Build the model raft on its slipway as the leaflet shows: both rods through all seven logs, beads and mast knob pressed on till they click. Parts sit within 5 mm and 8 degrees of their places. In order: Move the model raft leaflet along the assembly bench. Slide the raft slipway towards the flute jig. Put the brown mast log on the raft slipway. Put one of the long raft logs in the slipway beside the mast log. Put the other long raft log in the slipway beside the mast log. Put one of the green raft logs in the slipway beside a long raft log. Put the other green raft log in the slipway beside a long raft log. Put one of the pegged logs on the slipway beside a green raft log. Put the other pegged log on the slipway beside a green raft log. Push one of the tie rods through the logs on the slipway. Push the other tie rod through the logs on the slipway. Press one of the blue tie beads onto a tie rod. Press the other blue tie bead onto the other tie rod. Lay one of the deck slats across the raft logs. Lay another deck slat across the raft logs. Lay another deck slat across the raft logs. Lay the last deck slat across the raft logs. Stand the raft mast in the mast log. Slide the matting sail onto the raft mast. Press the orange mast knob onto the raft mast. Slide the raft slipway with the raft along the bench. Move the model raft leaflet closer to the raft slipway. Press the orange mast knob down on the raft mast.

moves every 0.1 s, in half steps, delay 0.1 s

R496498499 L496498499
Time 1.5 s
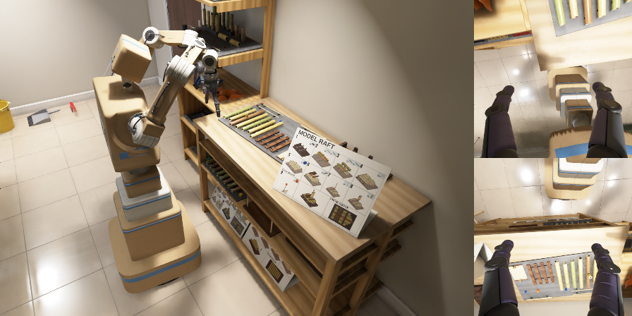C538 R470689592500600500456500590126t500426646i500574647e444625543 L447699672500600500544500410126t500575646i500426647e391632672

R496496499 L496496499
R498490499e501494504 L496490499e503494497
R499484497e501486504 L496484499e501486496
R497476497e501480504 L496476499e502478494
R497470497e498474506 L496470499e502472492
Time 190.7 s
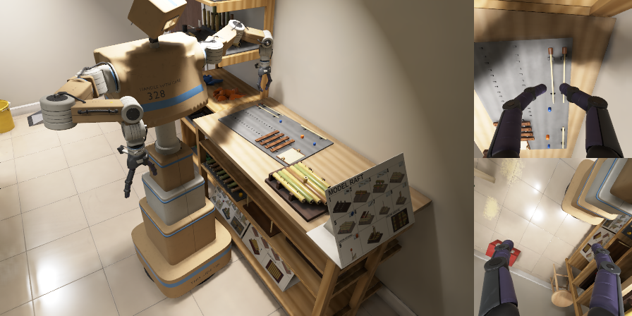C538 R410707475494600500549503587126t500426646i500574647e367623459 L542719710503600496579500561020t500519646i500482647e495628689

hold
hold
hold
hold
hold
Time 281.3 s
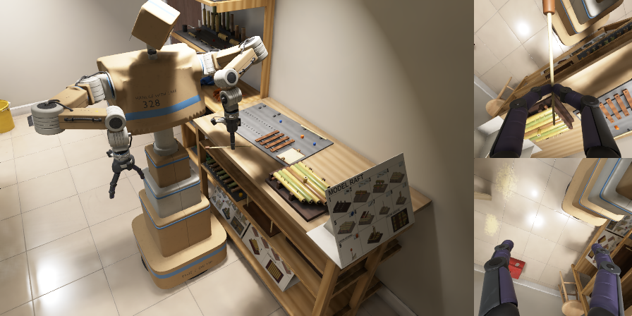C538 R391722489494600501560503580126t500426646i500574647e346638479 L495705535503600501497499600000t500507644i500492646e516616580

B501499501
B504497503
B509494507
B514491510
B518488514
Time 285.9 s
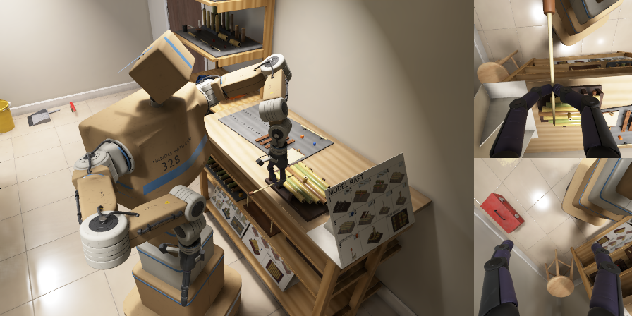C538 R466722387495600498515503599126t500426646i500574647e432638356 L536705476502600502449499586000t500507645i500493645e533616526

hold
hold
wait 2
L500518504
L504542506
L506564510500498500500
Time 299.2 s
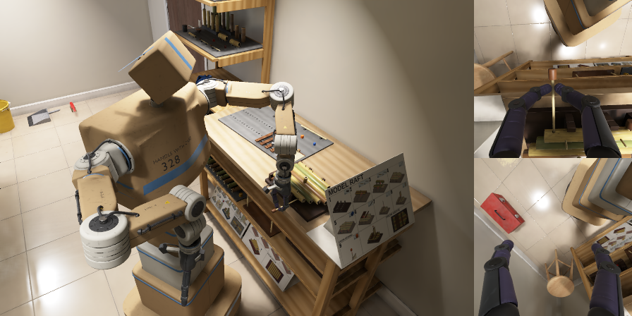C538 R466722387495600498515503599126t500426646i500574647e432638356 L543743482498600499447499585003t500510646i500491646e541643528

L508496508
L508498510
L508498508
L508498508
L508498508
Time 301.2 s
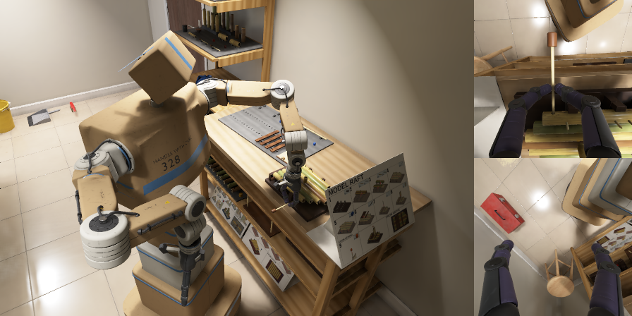C538 R466722387495600498515503599126t500426646i500574647e432638356 L554743488498600499447499585003t500510646i500490646e542643533

L508496508
L508496508
L508498508
L506498508
L506498508
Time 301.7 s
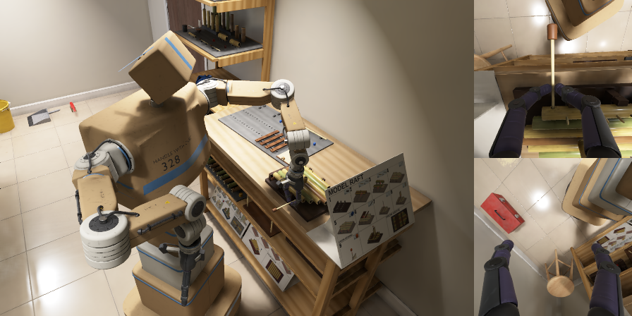C538 R466722387495600498515503599126t500426646i500574647e432638356 L556743490498600499447499585004t500510646i500490646e542643533

L508496508
L508496508
L506498506
L502498504
hold
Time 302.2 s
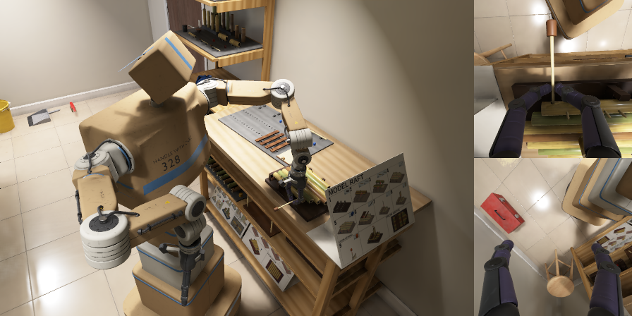C538 R466722387495600498515503599126t500426646i500574647e432638356 L559743491498600499447499585004t500510646i500490646e542643534

Li500501501
hold
Lt500509500i500491500
hold
Li500491499
Li500496500
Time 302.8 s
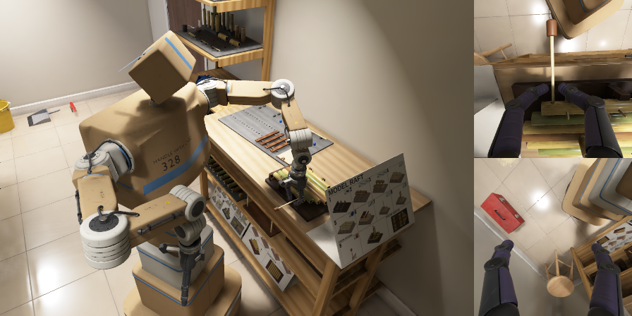C538 R466722387495600498515503599126t500426646i500574647e432638356 L559743491498600499447499585018t500518646i500483647e542643534

hold
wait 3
L490498496
L474498486
L458498479e498498482
L449498473e498500478
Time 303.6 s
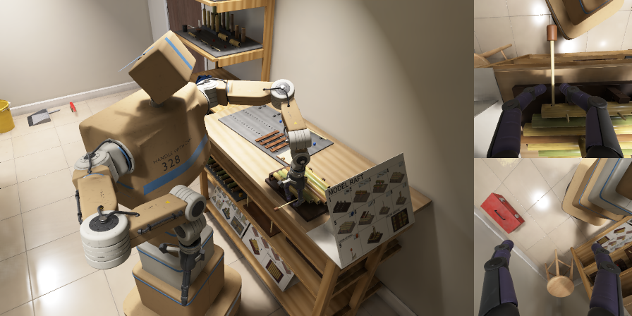C538 R466722387495600498515503599126t500426646i500574647e432638356 L555743489498600499447499585022t500519646i500481647e542643533

L447498471e498502476
L445500469e497504472
L449500473e495504472
L458498477e498504476
L472498485e498504482
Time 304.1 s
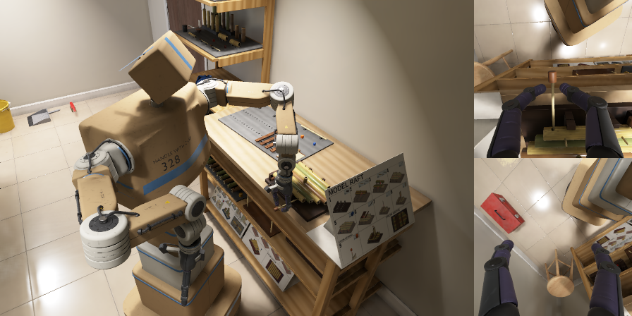C538 R466722387495600498515503599126t500426646i500574647e432638356 L543744482498600499447500585022t500519646i500481647e541643528

hold
L496498500
hold
hold
L500500502t500494500i500505500
hold
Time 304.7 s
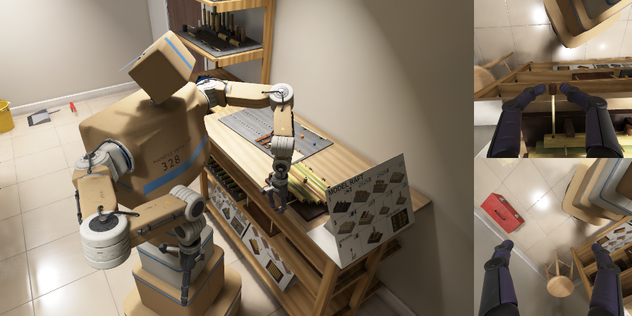C538 R466722387495600498515503599126t500426646i500574647e432638356 L540744480498600499447499585022t500519646i500481647e540644526

Lt500494500i500506500
L498498502t500494500i500506500
Lt500499499i500502499
Lt500491496i500513494
Lt500484492i500524488
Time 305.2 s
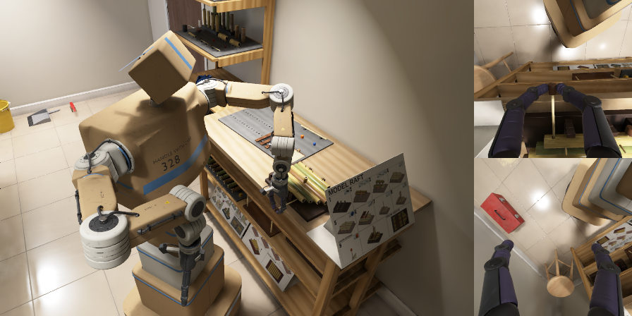C538 R466722387495600498515503599126t500426646i500574647e432638356 L540744480498600499447499585010t500513646i500486647e540644526

Lt500479489i500530483
hold
Li500530484
Lt500480490
L500494500498498502500
L502492498496498504500
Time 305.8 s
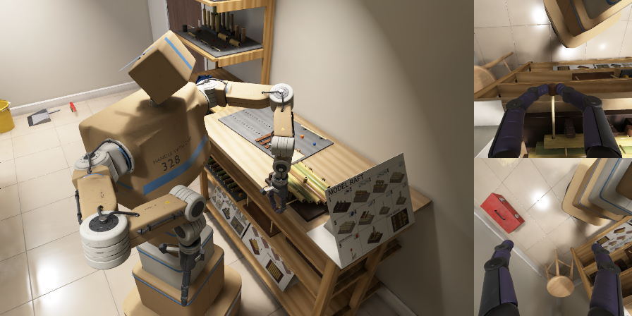C538 R466722387495600498515503599126t500426646i500574647e432638356 L540744480498600499447499585007t500511645i500487646e541644526

L504492500496498504500
L504494504498498502500
L508496508
L508496508
L508496508
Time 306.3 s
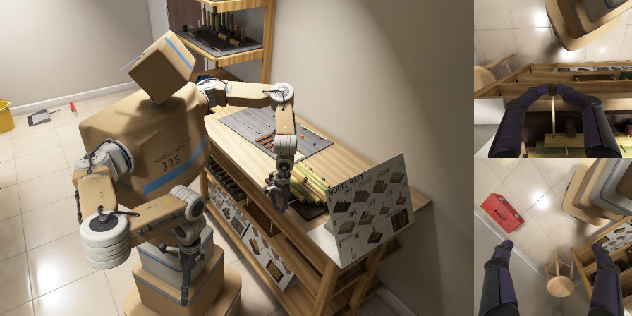C538 R466722387495600498515503599126t500426646i500574647e432638356 L542743480496600497446500584007t500511645i500487646e541644528

L508498508
L508498508
L508498510
L508498510
L508498508
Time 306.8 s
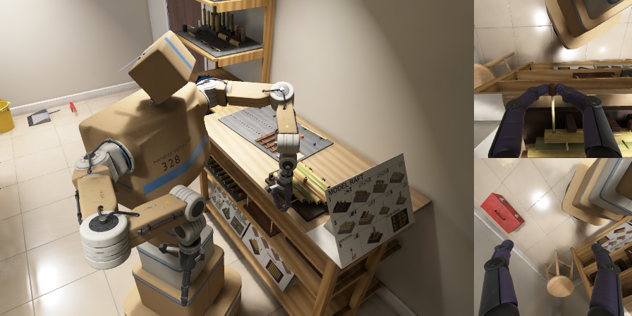C538 R466722387495600498515503599126t500426646i500574647e432638356 L544743482496600497446500584007t500511645i500487646e541644529

L508498508
L508498508
L506496508
L506496508
L508498508
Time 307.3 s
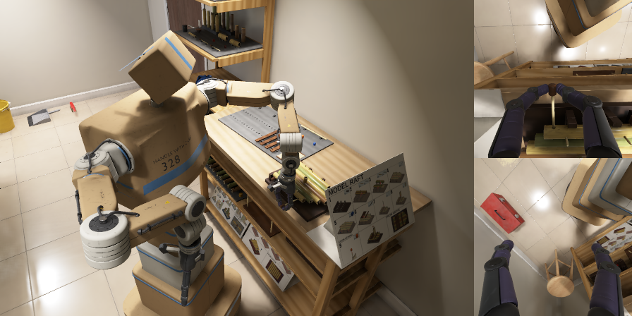C538 R466722387495600498515503599126t500426646i500574647e432638356 L547743483496600497446500584007t500511645i500487646e542644531

L508498508
L508498508
L508498508
L508498508
L508496508
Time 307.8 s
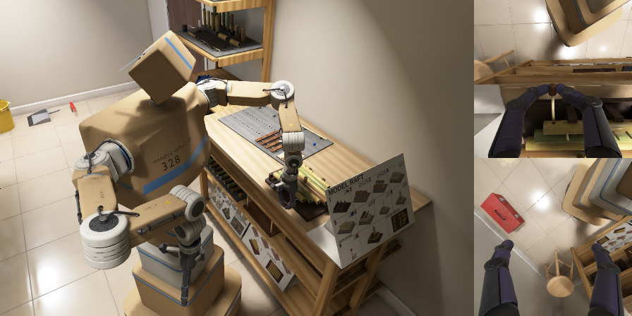C538 R466722387495600498515503599126t500426646i500574647e432638356 L549743485496600497446500584007t500511645i500487646e542644532

L508496508
L508498508
L508498508
L506498508
L506496508
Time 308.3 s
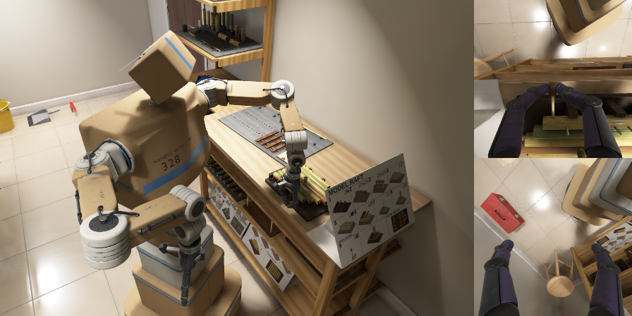C538 R466722387495600498515503599126t500426646i500574647e432638356 L552743487496600497446500584007t500511645i500487646e542644533

L508496508
L508498508
L508498508
L508498508
L508498508
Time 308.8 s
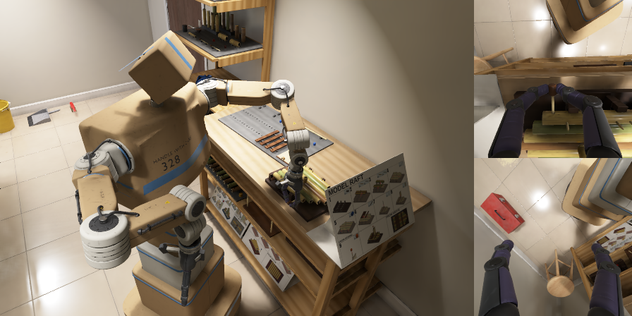C538 R466722387495600498515503599126t500426646i500574647e432638356 L555743488496600497446500584007t500511645i500487646e542644534

L506498508
L508496508
L508496508
L508498508
L508498508
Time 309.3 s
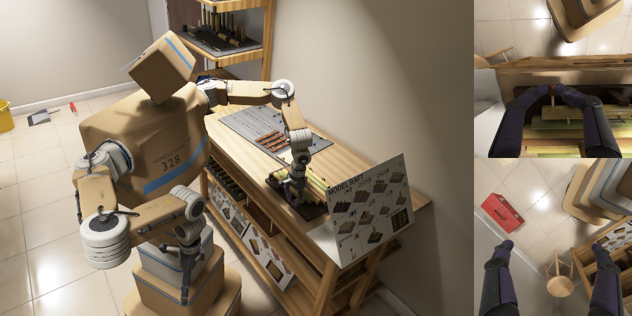C538 R466722387495600498515503599126t500426646i500574647e432638356 L558743490496600497446500584007t500511645i500487646e542644535

L508498508
L506496508
L506496508
L508496508
L508498508
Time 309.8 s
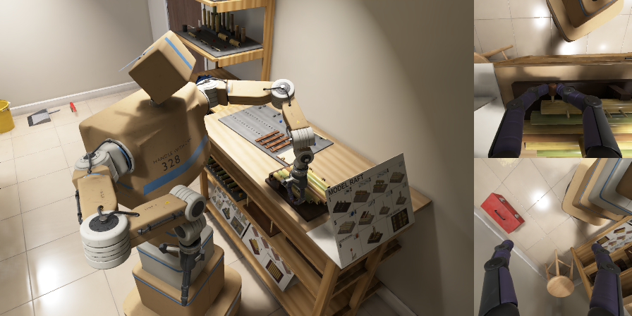C538 R466722387495600498515503599126t500426646i500574647e432638356 L560743492496600497446500584007t500511645i500487646e542644536

L508498508
L508498508e500494492
L506498506e502494492
Le502500494
hold
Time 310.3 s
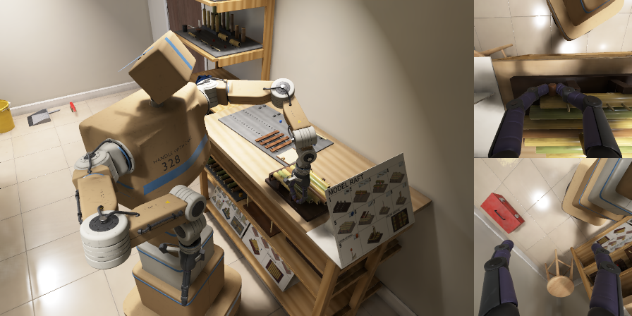C538 R466722387495600498515503599126t500426646i500574647e432638356 L563743493496600497446500584007t500511645i500487646e542643536

L498496502
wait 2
R498476500e498478502 Lt500482491i500527486
R500452500e496454508 Lt500492497i500513495
R500430500498502498500e490428514 Lt500501500i500499500
R500414500496502498500e484410522 L496496502t500503500i500498500
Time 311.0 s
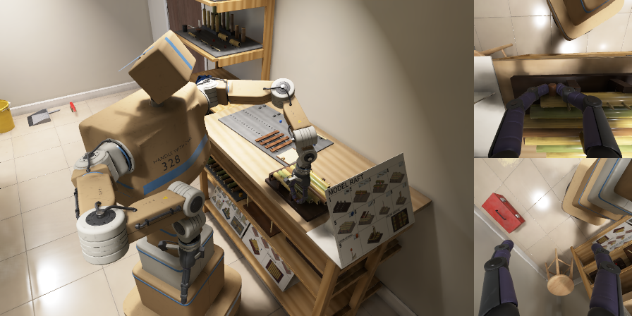C538 R466718386495600498515503599126t500426646i500574647e431633356 L563743493496600497446500584008t500512646i500487646e542643536

R500398498496502500500e479398532 L492484498t500504500i500496500
R500394498498502500500e471400539 L488472496t500504500i500496500
R502396498498502500500e469408543 L488458496
R500412500498502500500e475426542 L490446498t500503500
R500430500498502500500e481442540 L498428502500508498500
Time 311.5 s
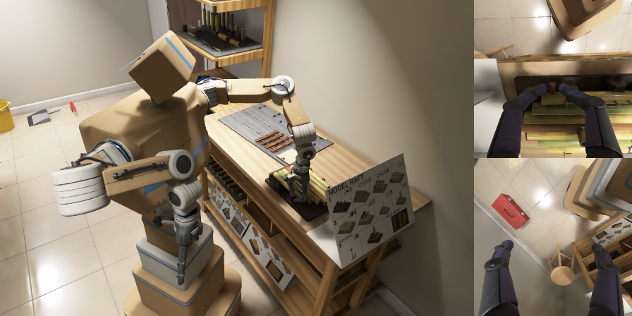C538 R467690386497600495517506598126t500426646i500574647e421604367 L561737493496600497446500584019t500517646i500482646e542638537

R500452500498502500500e489458532 L508422510500520494500
R500472500 L520446520502536488500t500501500
L531478527502546484500e498490518
R498498500 L537494531504550484500e500502522
L537496533506552484500e500502520
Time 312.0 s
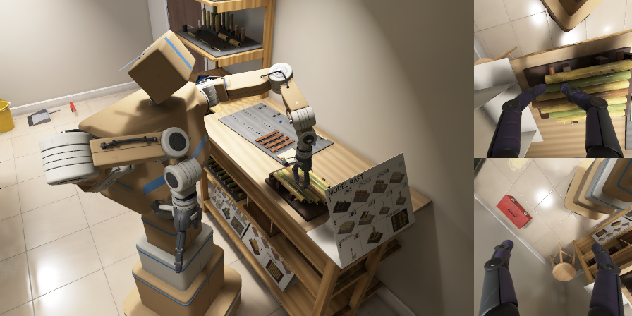C538 R467682385497600494518506598126t500426646i500574647e419598371 L566724497505600497472504596021t500519646i500481646e541630543

L535494533506552482500e500502522
L533494533508552482500e500504522
L531494533510550482500e500506522
L531494533512552482500e498504526
L529492533514552482500e498506526
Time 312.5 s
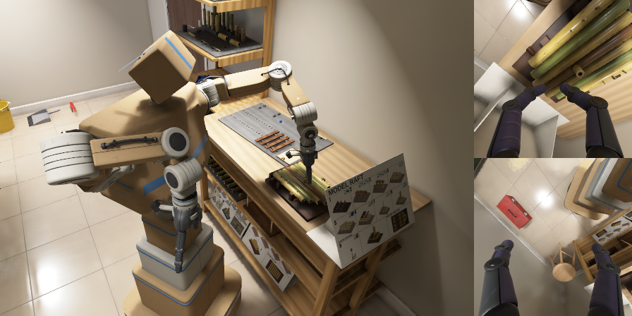C538 R467681385497600494518506598126t500426646i500574647e419598371 L576723505518598498515499599021t500519646i500481646e541631549

L529492535516550482500e498510526
L527492536518548484500e498510524
L527490536520550484500e498514526
L525488534520548484500
L525490536522548486500
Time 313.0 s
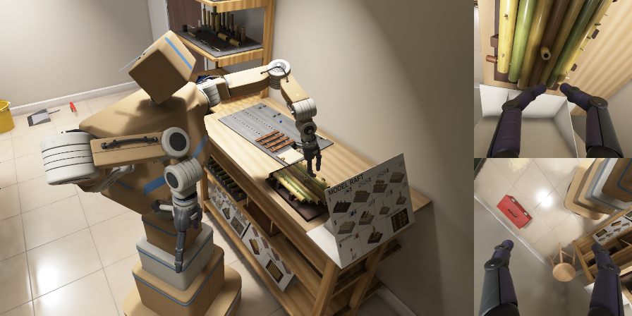C538 R467681385497600494518507598126t500426646i500574647e419598371 L584722514533594500557480580021t500519646i500481646e540633558

L523488536524548486500e496512524
L521488536526546486500e494510526
L521488536528546485500e494506522
L521488536528546485500e494506522
L517488536530544487500e492506524
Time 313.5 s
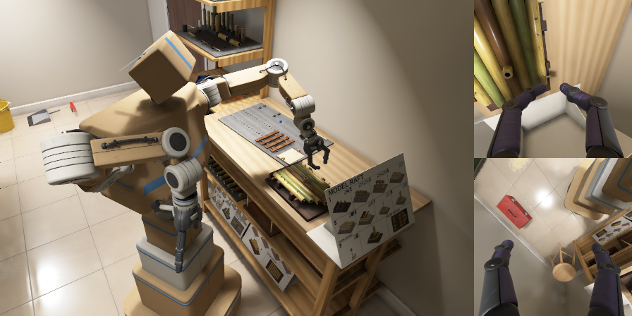C538 R467681385497600494518507598126t500426646i500574647e419598371 L593719524547588504581455537021t500519646i500481646e538635567

L515486536532542487500
L515486536532542487500e492506522
L515486538534542487500e492510524
L513486538536540489500e492506520
L511484536538540491500e492510520
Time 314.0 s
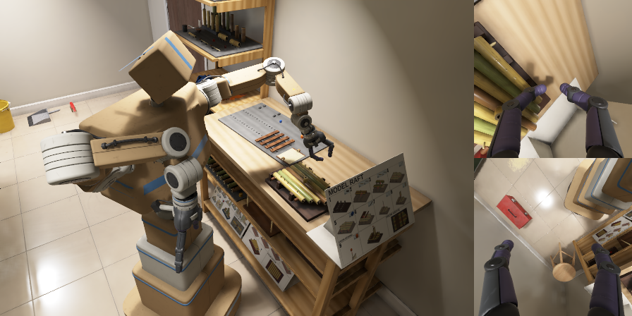C538 R467681386496600494518507598126t500426646i500574647e419598371 L598716534559581508581442488021t500519646i500481646e535636574

L509484536540540491500e490516524
L509484536540538491500e490512522
L507484536540536491500
L505484536542534493500
L505484536544532493500e488512518
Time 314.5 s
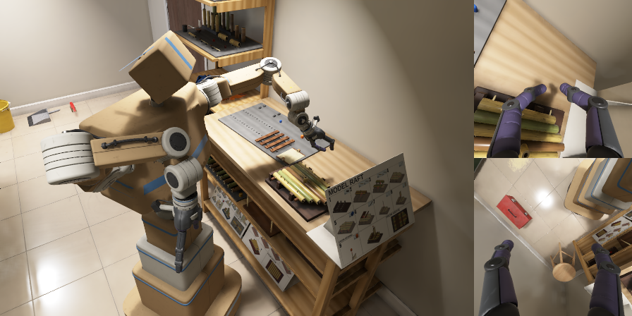C538 R467681386496600494518507598126t500426646i500574647e419598371 L601713543567573512566448446021t500519646i500481646e533638580

L503484536546534495500e488512520
L501484538546532495500e486512522
L501482536544530495500e488510522
L499484532544528497500e492506516
L499484528542524499500e492504510
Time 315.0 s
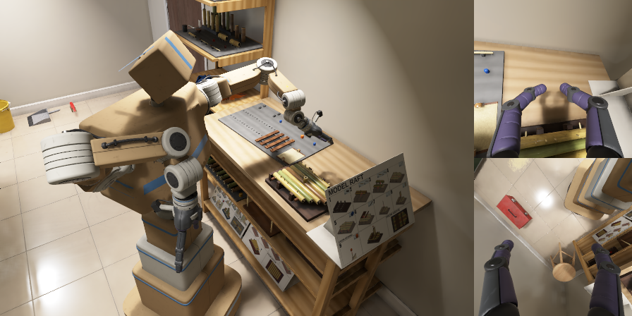C538 R467681386496600494518507598126t500426646i500574647e419598371 L603709554575563519542476413021t500519646i500481646e529641586

L496486524534520499500e492506514
L496490516522514498500e492510514
L496494510512506498500e496510506
L498494502e500506498
hold
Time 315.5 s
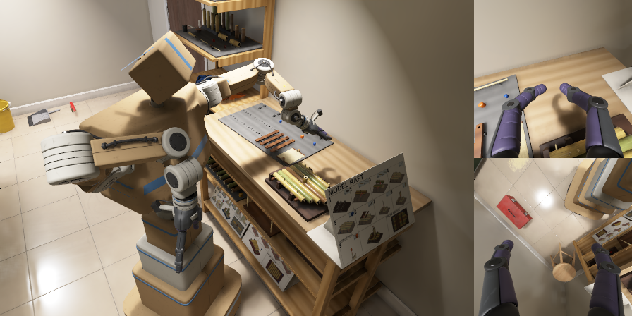C538 R467681386497600494518507598126t500426646i500574647e419598371 L603707559579556523528500404021t500519646i500481646e526643590

L498496498500500500500
hold
L496496500 B497504503
B492511509
B486519515
